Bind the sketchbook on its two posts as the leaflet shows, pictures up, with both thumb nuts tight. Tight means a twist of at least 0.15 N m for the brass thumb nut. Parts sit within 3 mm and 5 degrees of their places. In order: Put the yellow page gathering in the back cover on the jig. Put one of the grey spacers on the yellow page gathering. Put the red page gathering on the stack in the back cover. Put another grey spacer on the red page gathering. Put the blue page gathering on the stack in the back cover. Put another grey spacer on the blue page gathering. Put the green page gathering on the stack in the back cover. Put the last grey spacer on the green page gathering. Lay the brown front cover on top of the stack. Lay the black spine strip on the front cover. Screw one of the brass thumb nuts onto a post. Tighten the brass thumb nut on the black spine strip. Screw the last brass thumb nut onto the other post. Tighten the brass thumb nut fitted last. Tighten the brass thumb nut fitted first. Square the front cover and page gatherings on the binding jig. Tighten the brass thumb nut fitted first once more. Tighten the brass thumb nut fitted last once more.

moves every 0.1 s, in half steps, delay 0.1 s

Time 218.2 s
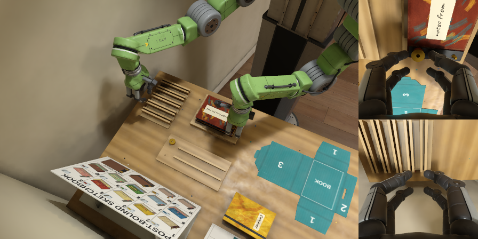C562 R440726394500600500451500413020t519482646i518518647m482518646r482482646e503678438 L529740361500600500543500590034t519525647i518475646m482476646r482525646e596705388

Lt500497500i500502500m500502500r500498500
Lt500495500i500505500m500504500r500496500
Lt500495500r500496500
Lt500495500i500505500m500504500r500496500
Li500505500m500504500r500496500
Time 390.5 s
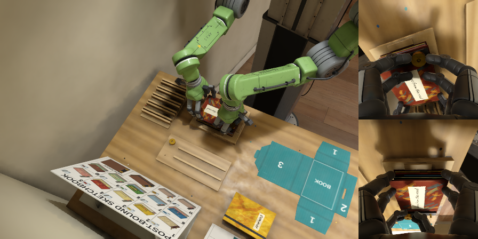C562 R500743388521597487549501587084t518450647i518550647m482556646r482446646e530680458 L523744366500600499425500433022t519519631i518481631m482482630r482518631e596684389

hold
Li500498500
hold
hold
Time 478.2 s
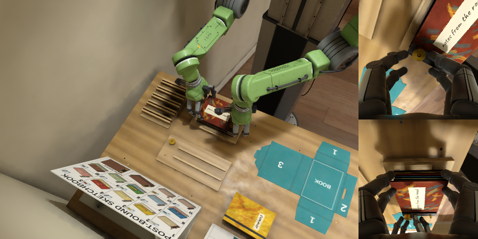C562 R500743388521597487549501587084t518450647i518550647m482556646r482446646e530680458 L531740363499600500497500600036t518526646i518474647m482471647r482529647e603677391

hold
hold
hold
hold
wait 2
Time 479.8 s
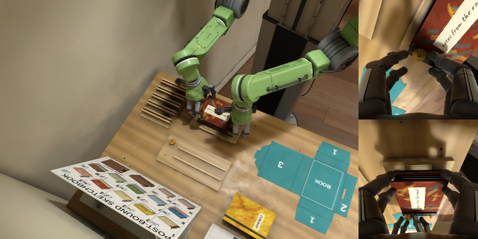C562 R500743388521597487549501587084t518450647i518550647m482556646r482446646e530680458 L531740363499600500497500600036t518526646i518474647m482471647r482529647e603677391

hold
hold
hold
hold
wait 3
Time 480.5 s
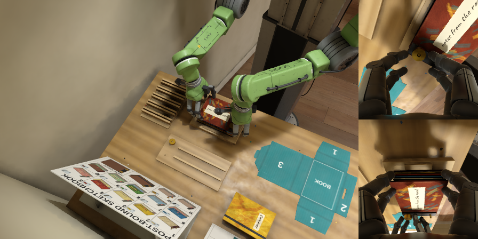C562 R500743388521597487549501587084t518450647i518550647m482555646r482446646e530680458 L531740363499600500497500600036t518526646i518474647m482471647r482529647e603677391

hold
hold
hold
hold
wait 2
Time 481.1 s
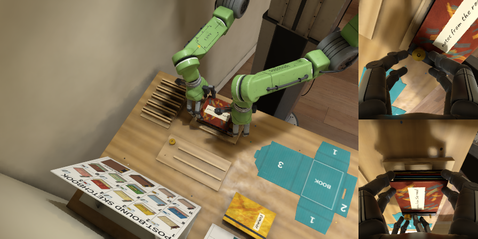C562 R500743388521597487549501587084t518450647i518550647m482555646r482446646e530680458 L531740363499600500497500600036t518526646i518474647m482471647r482529647e603677391

hold
hold
L500492500
L501486502500496500500
L500488504500482500500
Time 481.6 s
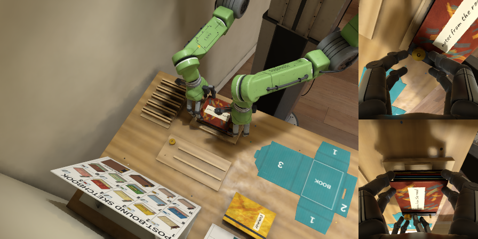C562 R500743388521597487549501587084t518450647i518550647m482555646r482446646e530680458 L531740363499600500497500600036t518526646i518474647m482471647r482529647e603676391

L499494507500462500500
L496496510500436500500
L495496515502416499500
L494498516502406499500
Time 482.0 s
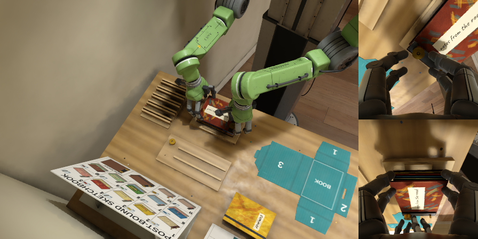C562 R500743388521597487549501587084t518450647i518550647m482555646r482446646e530680458 L530738364499600500472500596036t518526646i518474647m482471647r482529647e603677391

L490498513500404500500
L489498509500402500500
L488498507500404500500
L487498505500404500500
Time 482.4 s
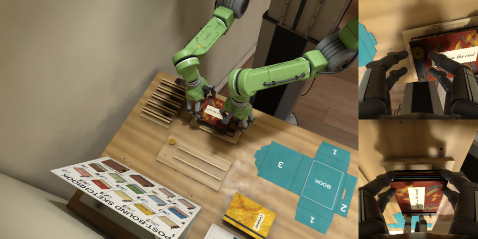C562 R500743388521597487549501587084t518450647i518550647m482555646r482445646e530680458 L528737366499600500418499558036t518526646i518474647m482471647r482529647e601679391

L487498501500404500500
L487498501500404500500
L489500500500404500500
L488500496500404500500
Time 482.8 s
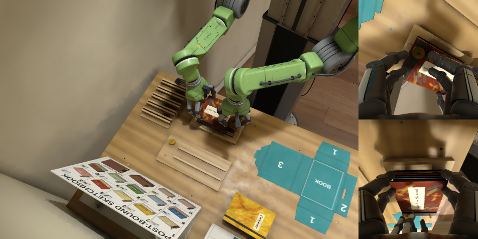C562 R500743388521597487549501587084t518450647i518550647m482555646r482446646e530680458 L526737367500600500400499494036t518526646i518474647m482471647r482529647e599681390

L487500495500404500500
L488500492500404500500
L491498489500404500500
L492498486500404500500
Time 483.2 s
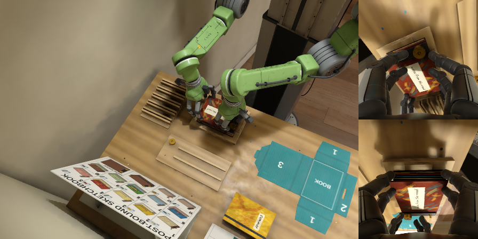C562 R500743388521597487549501587084t518450647i518550647m482555646r482446646e530680458 L523737366500600499426499432036t518526646i518474647m482471647r482529647e596682389

L495498487500408500500
L495498489500424500500
L499496492500444500500
L500498496500468500500
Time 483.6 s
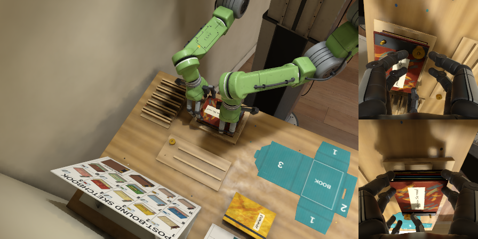C562 R500743387521597487549501587084t518450647i518550647m482555646r482446646e530680458 L522737363500600499480499402036t518526646i518474647m482471647r482529647e594684388

hold
hold
hold
hold
Lt500497501i500503500
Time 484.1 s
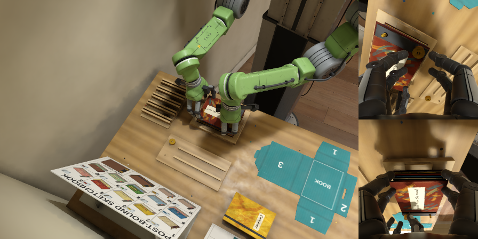C562 R500743387521597487549501587084t518450647i518550647m482555646r482446646e530680458 L522737363500600499494499400036t518526646i518474647m482471647r482529647e594684388

Lt500489501i500512500
hold
hold
Lt500498499
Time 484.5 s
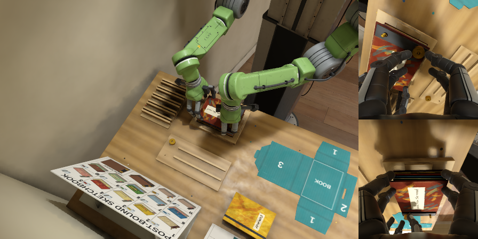C562 R500743387521597487549501587084t518450647i518550647m482555646r482446646e530680458 L522737363500600499494499400018t518517647i518482647m482471647r482529647e594684388

hold
hold
hold
hold
hold
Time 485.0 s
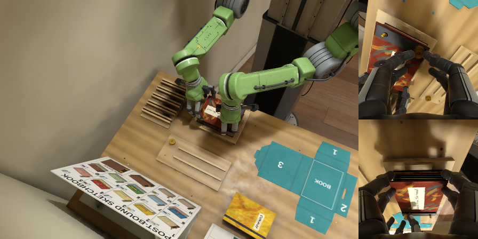C562 R500743387521597487549501587084t518450647i518550647m482555646r482446646e530680458 L522737363500600499494499400013t518515646i518486647m482471647r482529647e594684388

hold
hold
hold
hold
hold
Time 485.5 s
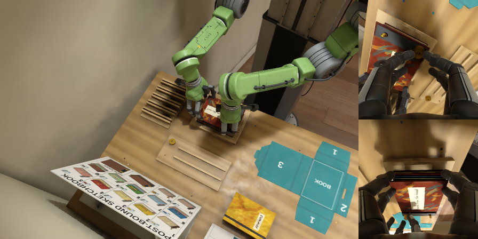C562 R500743387521597487549501587084t518450647i518550647m482555646r482446646e530680458 L522737363500600499494499400013t518515646i518486647m482471647r482529647e594684388

hold
hold
hold
hold
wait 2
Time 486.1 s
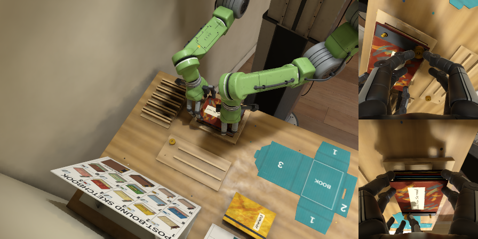C562 R500743388521597487549501587084t518450647i518550647m482555646r482446646e530680458 L522737363500600499494499400013t518515646i518486647m482471647r482529647e594684388

hold
hold
hold
hold
hold
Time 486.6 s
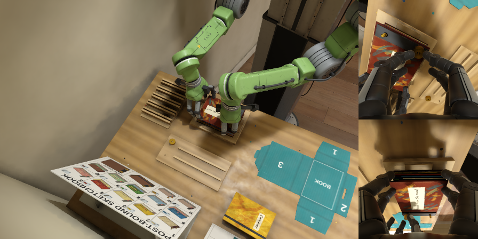C562 R500743388521597487549501587084t518450647i518550647m482555646r482446646e530680458 L522737363500600499494499400013t518515646i518486647m482471647r482529647e594684388

hold
hold
hold
hold
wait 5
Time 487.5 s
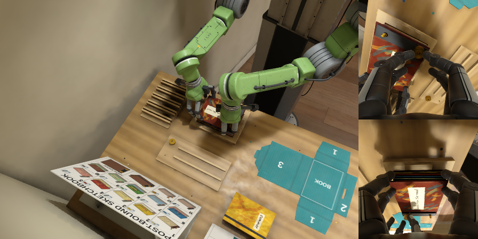C562 R500743388521597487549501587084t518450647i518550647m482555646r482445646e530680458 L522737363500600499494499400013t518515646i518486647m482471647r482529647e594684388

hold
hold
hold
hold
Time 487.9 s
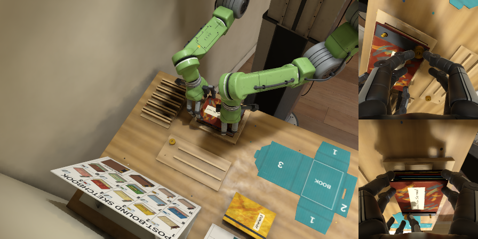C562 R500743387521597487549501587084t518450647i518550647m482555646r482446646e530680458 L522737363500600499494499400013t518515646i518486647m482471647r482529647e594684388

hold
hold
hold
hold
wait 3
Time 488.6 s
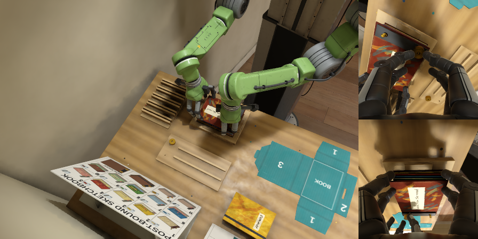C562 R500743388521597487549501587084t518450647i518550647m482555646r482445646e530680458 L522737363500600499494499400013t518515646i518486647m482471647r482529647e594684388

hold
hold
hold
hold
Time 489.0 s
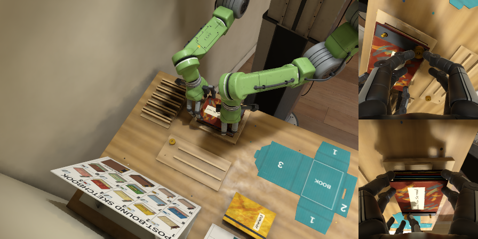C562 R500743387521597487549501587084t518450647i518550647m482555646r482446646e530680458 L522737363500600499494499400013t518515646i518486647m482471647r482529647e594684388

hold
hold
hold
hold
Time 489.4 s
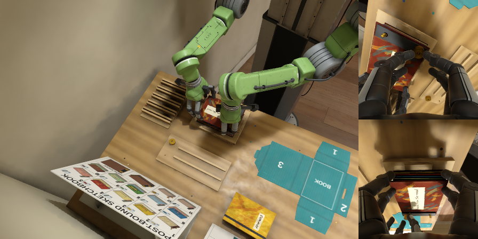C562 R500743387521597487549501587084t518450647i518550647m482555646r482445646e530680458 L522737363500600499494500400013t518515646i518486647m482471647r482529647e594684388

hold
hold
hold
hold
hold
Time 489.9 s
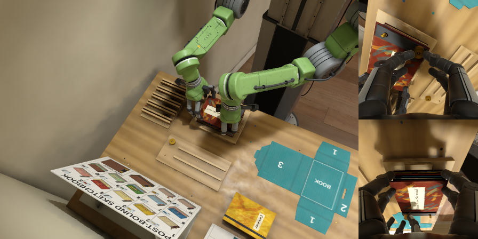C562 R500743388521597487549501587084t518450647i518550647m482555646r482445646e530680458 L522737363500600499494500400013t518515646i518486647m482471647r482529647e594684388

hold
hold
hold
hold
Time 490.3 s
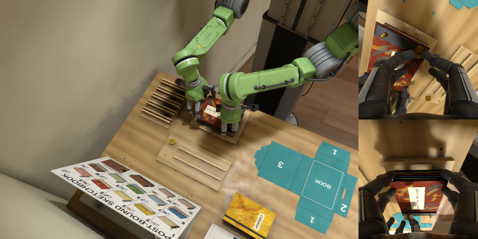C562 R500743387521597487549501587084t518450647i518550647m482555646r482446646e530680458 L522737363500600499494500400013t518515646i518486647m482471647r482529647e594684388

hold
hold
hold
hold
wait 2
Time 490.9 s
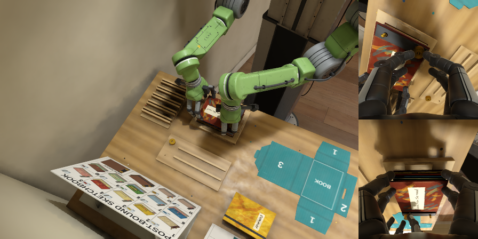C562 R500743388521597487549501587084t518450647i518550647m482555646r482446646e530680458 L522737363500600499494499400013t518515646i518486647m482471647r482529647e594684388

hold
hold
hold
Lt500495500i500503500
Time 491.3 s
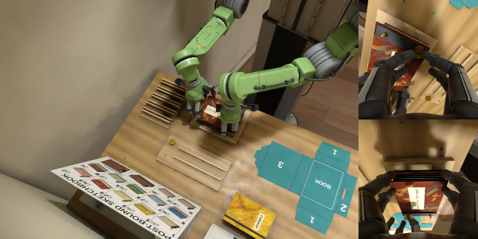C562 R500743388521597487549501587084t518450647i518550647m482555646r482446646e530680458 L522737363500600499494499400013t518515646i518486647m482471647r482529647e594684388

hold
hold
hold
hold
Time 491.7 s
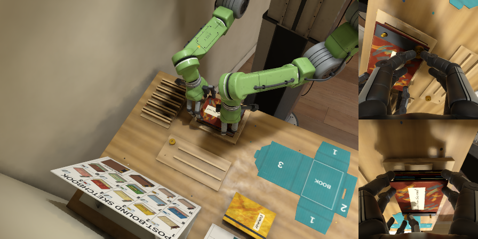C562 R500743388521597487549501587084t518450647i518550647m482555646r482446646e530680458 L522737363500600499494499400006t518510646i518488647m482471647r482529647e594684388

hold
hold
hold
hold
hold
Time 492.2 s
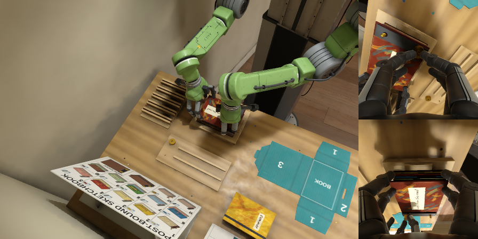C562 R500743388521597487549501587084t518450647i518550647m482556646r482446646e530680458 L522737363500600499494499400005t518510646i518489647m482471647r482529647e594684388

hold
L500502500
L499504498
L500508500
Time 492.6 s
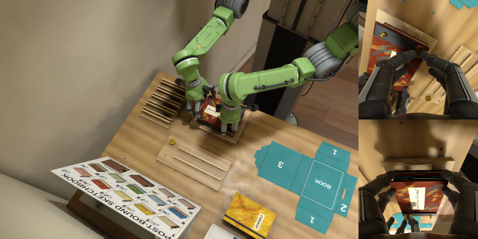C562 R500743388521597487549501587084t518450647i518550647m482556646r482446646e530680458 L522737363500600499494500400005t518510646i518489647m482471647r482529647e594684388

L500510500
hold
hold
hold
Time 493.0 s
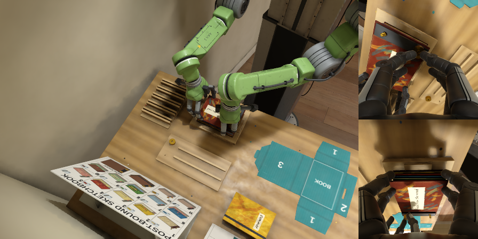C562 R500743388521597487549501587084t518450647i518550647m482555646r482445646e530680458 L522737363501600499494499400005t518510646i518489646m482471647r482529647e593684388

Lt500500501
hold
hold
hold
hold
